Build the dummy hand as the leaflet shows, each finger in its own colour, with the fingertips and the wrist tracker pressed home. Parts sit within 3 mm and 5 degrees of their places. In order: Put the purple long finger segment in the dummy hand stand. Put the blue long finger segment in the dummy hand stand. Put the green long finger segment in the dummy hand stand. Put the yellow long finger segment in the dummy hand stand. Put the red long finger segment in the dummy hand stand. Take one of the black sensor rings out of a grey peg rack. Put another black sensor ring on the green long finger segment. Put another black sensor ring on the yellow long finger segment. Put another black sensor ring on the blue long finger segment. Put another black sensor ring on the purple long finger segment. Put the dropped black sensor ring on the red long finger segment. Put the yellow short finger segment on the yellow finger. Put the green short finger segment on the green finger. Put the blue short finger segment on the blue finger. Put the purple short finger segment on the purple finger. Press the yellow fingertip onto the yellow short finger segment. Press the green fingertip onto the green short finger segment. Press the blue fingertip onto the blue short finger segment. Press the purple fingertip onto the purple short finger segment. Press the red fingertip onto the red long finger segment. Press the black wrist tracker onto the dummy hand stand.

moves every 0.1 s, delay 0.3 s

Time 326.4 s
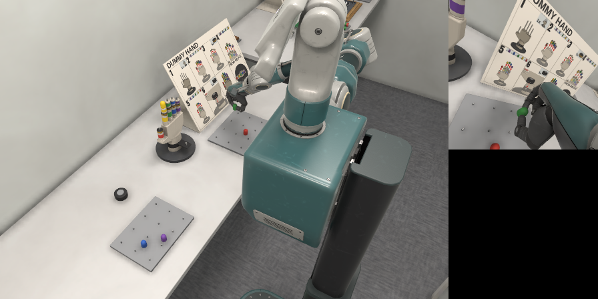C546 R510737535499600500437499578005t518532606i518559608m507545563r490541557l478541552e593647490

R474472479500494501500
R474473477500494501500
R475474476500494500500
R475474477500494500500
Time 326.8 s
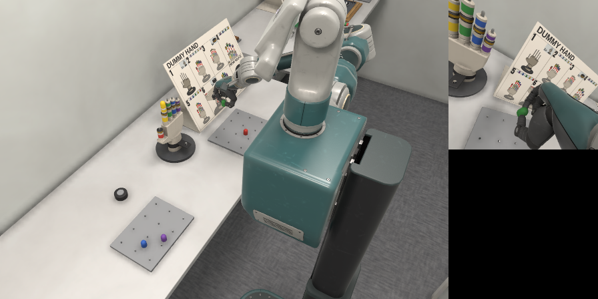C546 R499725526499600501430499572004t518532606i518559608m507545563r490542556l478542551e592645490

R474475478500494501500e490516502
R474475478500494501500
R473473478500493500500
R473473477500493500500
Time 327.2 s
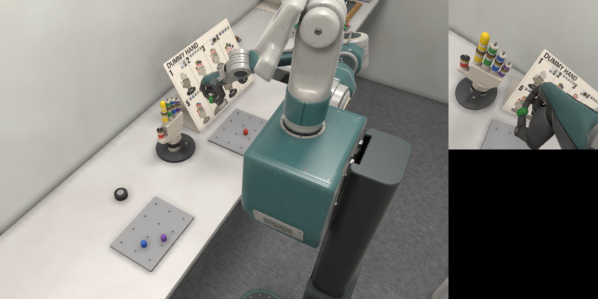C546 R488714517498600501424498565004t518532606i518559608m507545563r490542556l478542551e590650491

R473473479500494501500
R472473481501495501500
R469477486500496500500
R465484494500497500500
